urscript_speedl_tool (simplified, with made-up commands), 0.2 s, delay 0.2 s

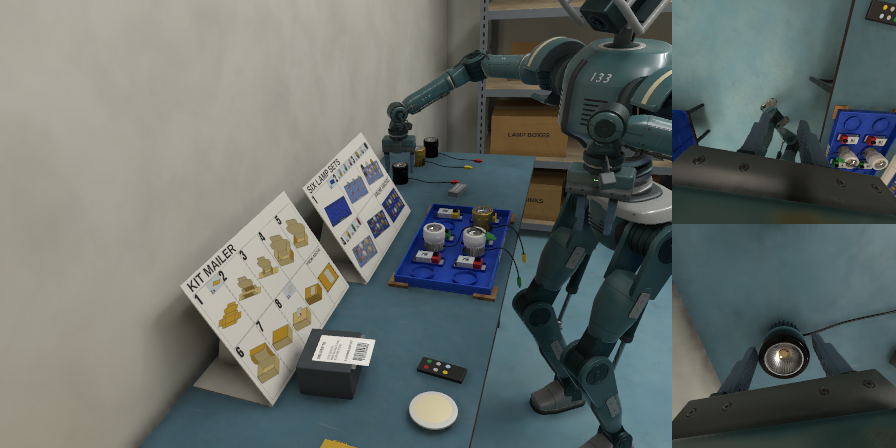R 156 754 1790, 0 100 0, 96 0 -28, 75. L 453 548 931, 0 100 0, -85 0 53, 39. Base. Camera 1605, -5 47 88, 100 10 0

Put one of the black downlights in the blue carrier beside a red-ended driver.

right: speedl(in_tool([0.004, -0.002, 0.002, 0.00, 0.00, 0.00]), a=5)
right: rq_move(93)
left: speedl(in_tool([0.000, 0.000, 0.000, 0.00, 0.00, 0.00]), a=5)
left: rq_move(165)
set_base([0.000, 0.000, 0.00])
